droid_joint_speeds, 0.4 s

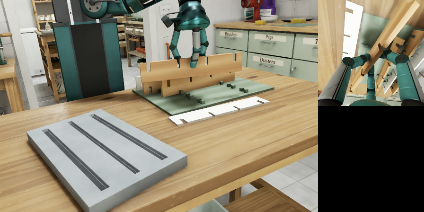R joints -65 3 107 -37 -93 -117, 276 275 131, -1 0 -100, -100 9 1, 25, tips 0 -10 153, 23 13 153, -22 13 153. Torso joints 813. Base. Camera 976 -11 289, -90 23 -36, 27 96 -6

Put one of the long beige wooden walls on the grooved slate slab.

[0.33, -0.06, 0.08, -0.03, -0.13, 0.12, 0.94, 0.000, 0.000, 0.000, 0.000, 0.000, 0.000, 0.000, 0.000, 0.000, 0.000, 0.000, 0.000, 0.000]
